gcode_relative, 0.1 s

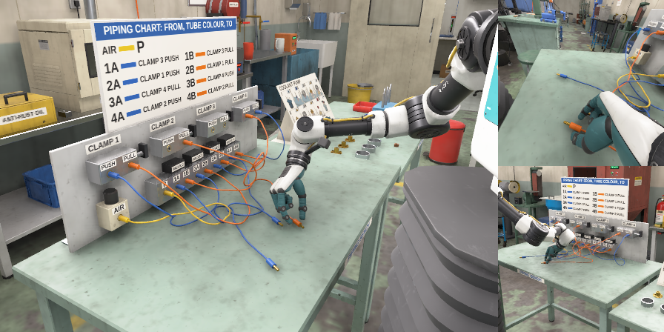R 330 -351 20, -30 38 -88, 79 62 0, 15, tips 15 26 124, 15 67 125, 7 45 70, -10 41 63, -21 40 57. Base. Camera 353 537 528, 10 -92 -38, -99 -11 1

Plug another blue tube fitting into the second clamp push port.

G91 G1 X0.0 Y0.0 Z0.0 A0.0 B0.0 C0.0 S13.7
M100 (middle) 0.0 -0.3 1.2
M100 (ring) 0.0 0.1 1.3
